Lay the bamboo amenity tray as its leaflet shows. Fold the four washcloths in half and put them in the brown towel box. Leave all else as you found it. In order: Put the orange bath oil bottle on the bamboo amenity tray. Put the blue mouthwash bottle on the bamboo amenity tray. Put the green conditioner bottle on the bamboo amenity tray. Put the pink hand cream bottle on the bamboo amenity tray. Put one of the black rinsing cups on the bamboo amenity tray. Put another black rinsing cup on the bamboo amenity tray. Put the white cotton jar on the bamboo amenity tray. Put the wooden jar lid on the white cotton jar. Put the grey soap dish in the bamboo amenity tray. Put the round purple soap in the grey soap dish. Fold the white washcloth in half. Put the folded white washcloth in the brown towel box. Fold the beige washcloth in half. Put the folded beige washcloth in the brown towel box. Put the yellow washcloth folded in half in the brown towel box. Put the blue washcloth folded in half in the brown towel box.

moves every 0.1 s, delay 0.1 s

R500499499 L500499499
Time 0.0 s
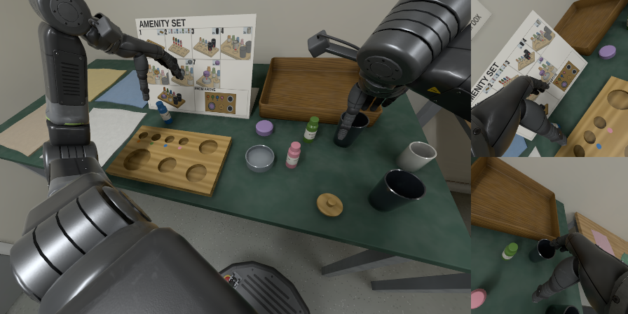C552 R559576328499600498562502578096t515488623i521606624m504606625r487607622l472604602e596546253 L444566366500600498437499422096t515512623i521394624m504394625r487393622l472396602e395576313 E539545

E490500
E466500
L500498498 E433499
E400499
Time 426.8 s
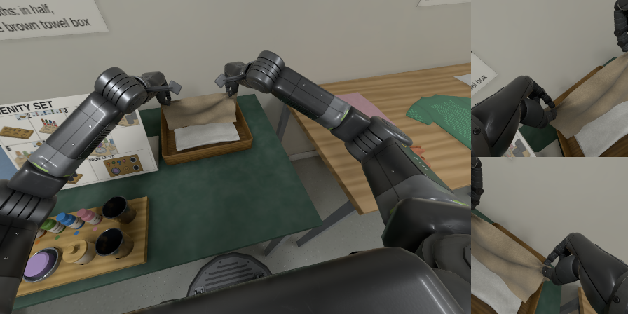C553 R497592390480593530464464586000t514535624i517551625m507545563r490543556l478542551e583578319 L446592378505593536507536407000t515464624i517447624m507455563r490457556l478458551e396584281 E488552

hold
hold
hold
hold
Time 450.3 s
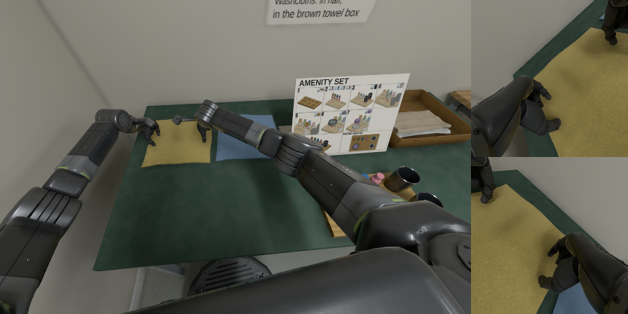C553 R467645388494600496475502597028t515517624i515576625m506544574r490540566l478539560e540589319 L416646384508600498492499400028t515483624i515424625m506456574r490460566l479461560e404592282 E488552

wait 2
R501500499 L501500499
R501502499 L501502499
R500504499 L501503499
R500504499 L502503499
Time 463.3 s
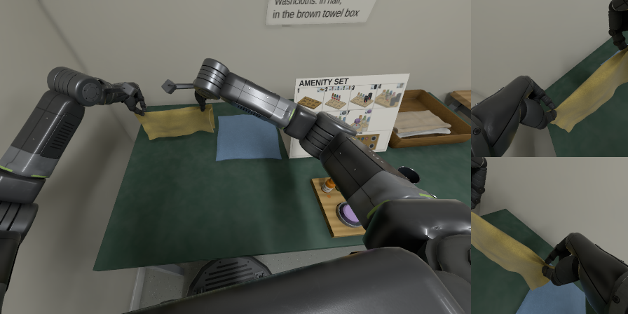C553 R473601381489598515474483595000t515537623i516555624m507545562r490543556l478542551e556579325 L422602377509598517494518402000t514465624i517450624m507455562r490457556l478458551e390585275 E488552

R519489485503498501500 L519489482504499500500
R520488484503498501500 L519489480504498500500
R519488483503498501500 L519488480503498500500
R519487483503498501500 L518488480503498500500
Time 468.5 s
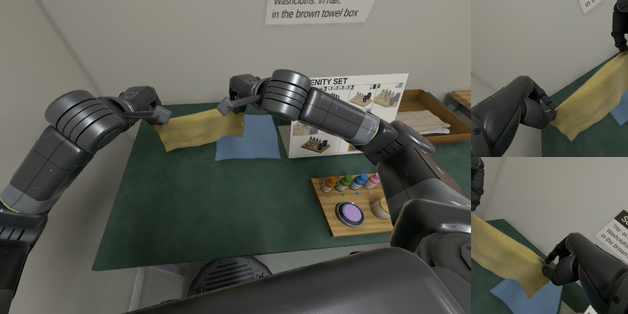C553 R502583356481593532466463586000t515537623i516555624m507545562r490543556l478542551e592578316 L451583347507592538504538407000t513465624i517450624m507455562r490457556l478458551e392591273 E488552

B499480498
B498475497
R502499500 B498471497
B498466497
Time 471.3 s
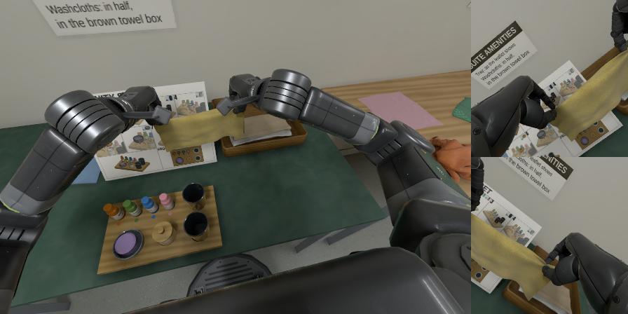C553 R501583356481593532466463586000t515537623i516555624m507545562r490543556l478542551e588578316 L451583346507592538504538407000t514465624i517450624m507455562r490457556l478458551e388591272 E488552

B496448494
B496451494
L499499498501500500500 B497455495
B497458496
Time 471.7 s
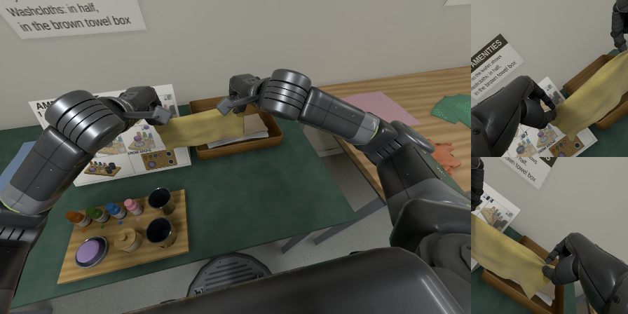C553 R501583356481593532466463586000t515537623i516555624m507545562r490543556l478542551e588578316 L450583346506592538504538407000t514465624i517450624m507455562r490457556l478458551e388591272 E488552

B497463496
B498467496
B498472497
B498476498
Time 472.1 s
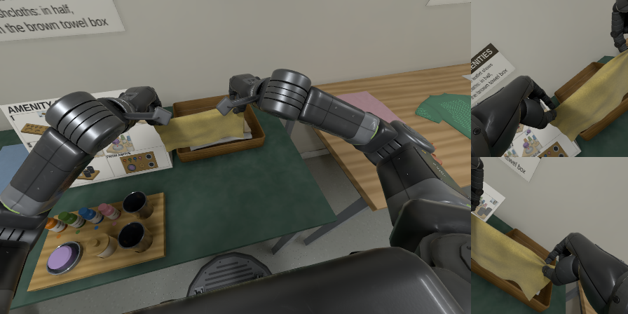C553 R501583356481593532466463586000t515537623i516555624m507545562r490543556l478542551e589578316 L450583347506592538504538408000t514465624i517450624m507455562r490457556l478458551e389591272 E488552

B499481498
B499485498
B499490499
hold
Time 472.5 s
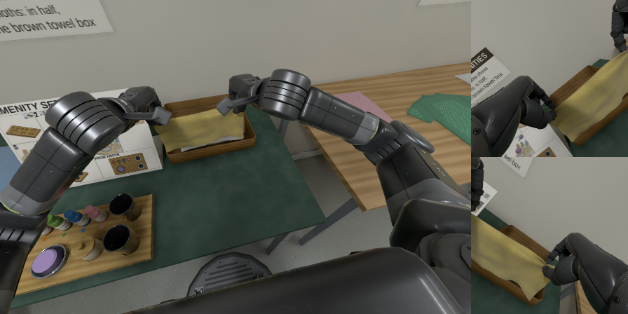C553 R501583356481593532466463586000t515537623i516555624m507545562r490543556l478542551e590578316 L450583346506592538504538408000t514465624i517450624m507455562r490457556l478458551e390591272 E488552

hold
hold
hold
hold
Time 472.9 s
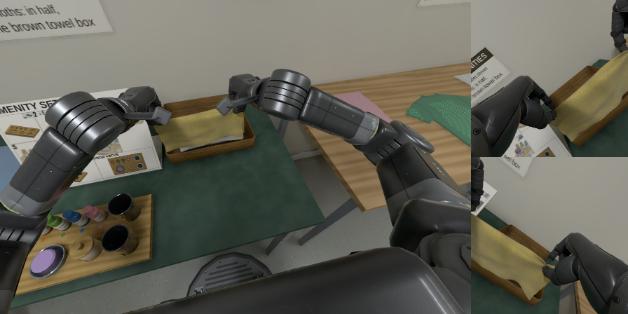C553 R501583356481593532466463586000t515537623i516555624m507545562r490543556l478542551e591578316 L451583347507592538504538408000t514465624i517450624m507455562r490457556l478458551e391591272 E488552

hold
hold
hold
R500499502 L500499502500499500500
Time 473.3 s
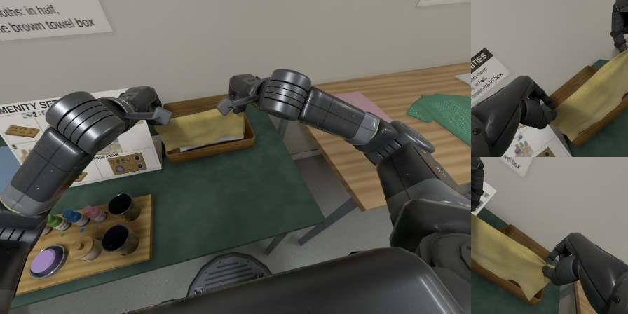C553 R501583356481593532466463586000t515537623i516555624m507545562r490543556l478542551e591578316 L450583347507592538504538408000t514465624i517450624m507455562r490457556l478458551e391591273 E488552

R501500507 L501500506
R502500511500499501500 L502500511501498501500
R503500514501498501500 L502500514501497501500
R502500517 L503500516501497501500
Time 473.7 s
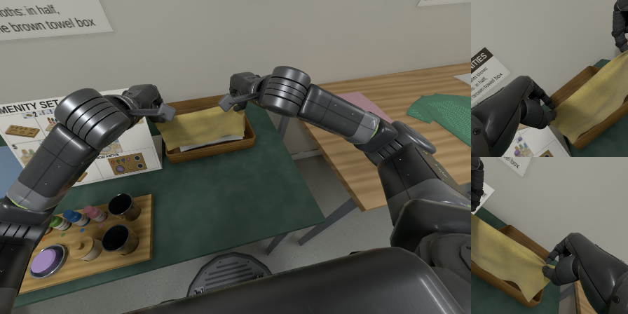C553 R502583361480592532465462586000t515537623i516555624m507545562r490543556l478542551e592578315 L451583351505592539506539408000t514465624i517450624m507455562r490457556l478458551e394591275 E488552

R502501520501498501500 L503500518501496501500
R501501522501498501500 L503500521501496501500
R502502524501498501500 L503500523501496501500
R501503527501498501500 L503502526502496501500
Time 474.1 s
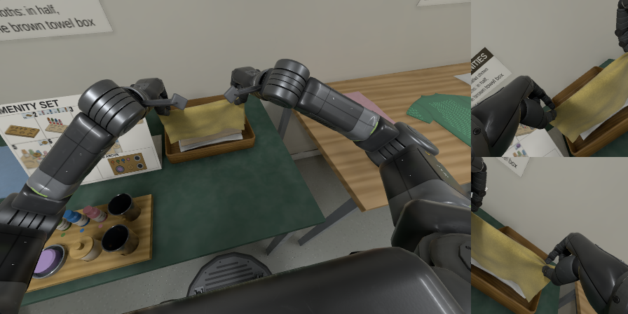C553 R502584369478592532463462585000t515537623i516555624m507545562r490543556l478542551e593579315 L452584358502592540510539409000t514465624i517450624m507455562r490457556l478458551e397591279 E488552

R501504529502498501500 L501504528502496501500
R499504530 L498504529502497501500
R498503530502499502500 L496503528503498501500
R495502530e491498506 L494503528e505495507
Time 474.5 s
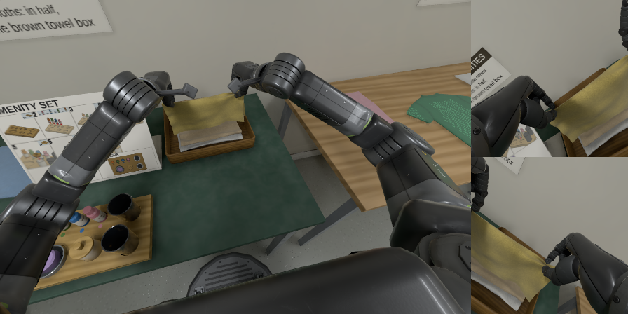C553 R502586381477591533462460583000t515537623i516555624m507545562r490543556l478542551e591579315 L452586370499591542514541410000t513464624i517450624m507455562r490457556l478458551e402590283 E488552

R493503530502500502500 L493503529502499501500
R491505530503500501500 L492503530503500501500
R492507530503500501500 L492504530
R492506529503500501500i502487495 L492505530503500500500
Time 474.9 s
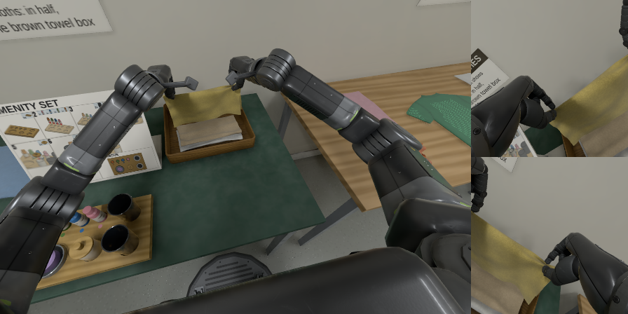C553 R499588394475590535462457582000t515537623i516555624m507545562r490543556l478542551e586579318 L449587383497590544514544411000t513464624i517450624m507455562r490457556l478458551e405588286 E488552

R492506528503500501500 L492505529503500500500
R491506528503500501500 L492506528504500500500
R490506528503501501500 L491508527504500500500
R490507527503501502500 L491509526504500500500
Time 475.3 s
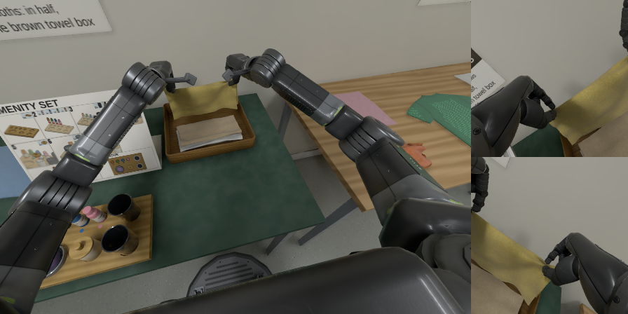C553 R496592408473588538463454580000t515537623i516555625m507545562r490543556l478542551e577579321 L446591397497588548514548413000t513464624i517450624m507455562r490457556l478458551e409587289 E488552

R491508526504500502500 L492510524503500500500e508496506
R492509525504500501500 L492509523504500501500e508495506
R492509524504500501500 L492509522504500501500
R493509522504500502500 L493510520504500500500
